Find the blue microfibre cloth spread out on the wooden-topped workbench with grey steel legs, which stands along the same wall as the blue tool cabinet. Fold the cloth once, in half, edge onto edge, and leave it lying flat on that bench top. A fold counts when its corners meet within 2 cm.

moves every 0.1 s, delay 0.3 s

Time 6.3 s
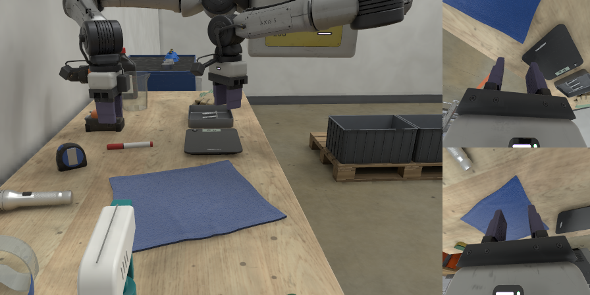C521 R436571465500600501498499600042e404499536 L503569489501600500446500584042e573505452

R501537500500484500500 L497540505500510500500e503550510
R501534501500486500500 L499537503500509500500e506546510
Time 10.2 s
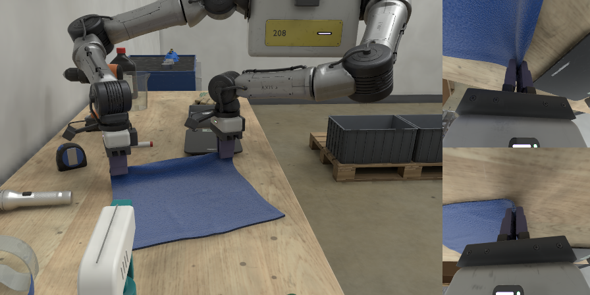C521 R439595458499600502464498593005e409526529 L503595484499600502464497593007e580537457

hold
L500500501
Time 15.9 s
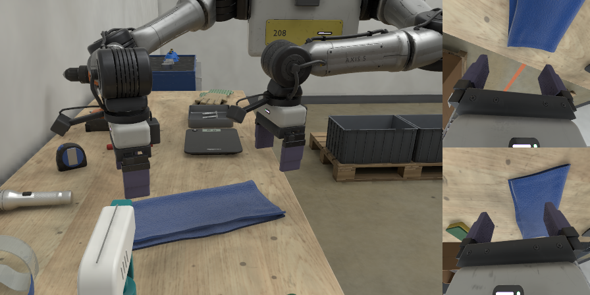C521 R462573397497600506465493593094e440531472 L526573423497600507465493593094e606520444

hold
hold
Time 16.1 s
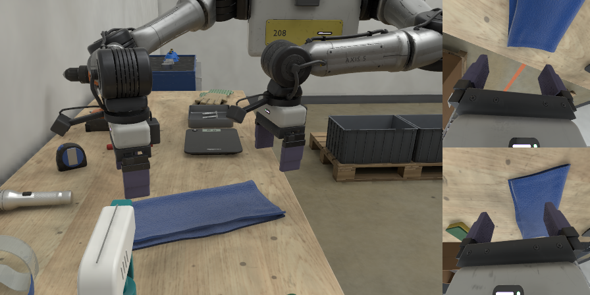C521 R462573397497600506465493593094e440531472 L526573423497600507465493593094e606520444

hold
hold
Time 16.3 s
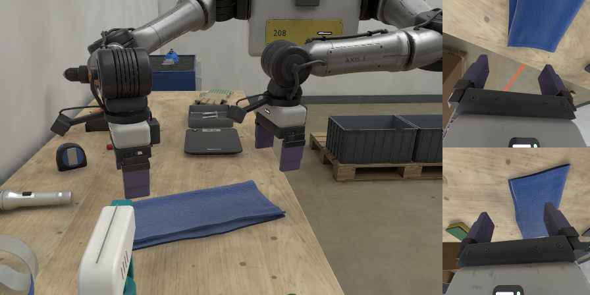C521 R462573397497600506465493593094e440531472 L526573423497600507465493593094e606520444

done
